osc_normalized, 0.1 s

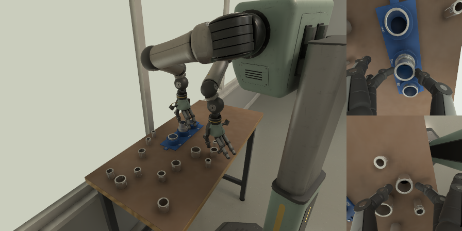R 256 53 47, -2 0 -100, -100 0 2, 49, tips 0 -35 145, 23 102 129, 0 32 147, -23 102 129. L 513 32 91, -3 1 -100, 100 1 -3, 40, tips 0 31 145, 23 -78 145, 0 -27 147, -23 -77 145. Base. Camera -272 716 645, 71 -55 -44, -63 -77 -5

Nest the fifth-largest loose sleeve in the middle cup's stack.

[0.001, 0.000, -0.009, 0.000, 0.000, 0.000, 0.29, 0.000, 0.000, 0.000, 0.000, 0.004, -0.009, 0.000, 0.000, 0.000, 0.000, 0.004, -0.009, 0.001, -0.002, -0.027, 0.000, 0.000, 0.000, 0.60, 0.000, 0.000, 0.000, 0.000, 0.000, 0.000, 0.000, 0.000, 0.000, 0.000, 0.000, 0.000, 0.000, 0.000, 0.000]
